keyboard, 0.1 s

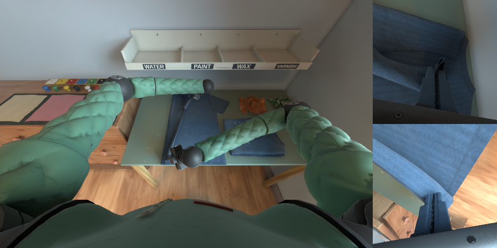R -88 660 274, -53 79 32, 35 54 -77, 2. L 22 633 767, -53 72 45, 26 -37 89, 4. Base. Head 0 52. Camera 1481, 0 79 61, 100 0 0

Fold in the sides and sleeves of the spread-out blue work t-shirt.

R> d4 f2 w1 x2 L> d2 f3 k1 j1 x3
